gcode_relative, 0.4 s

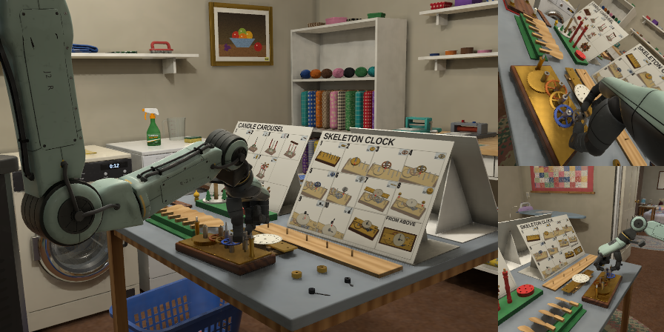R 529 -73 59, 6 -4 -100, 98 18 5, 17, tips 23 31 129, 24 79 131, 8 54 76, -13 52 68. Base. Camera -456 -642 415, 86 49 -16, 49 -87 -3

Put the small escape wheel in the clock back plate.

G91 G1 X-0.1 Y0.4 Z-5.0 A0.0 B0.0 C0.0 S1.8
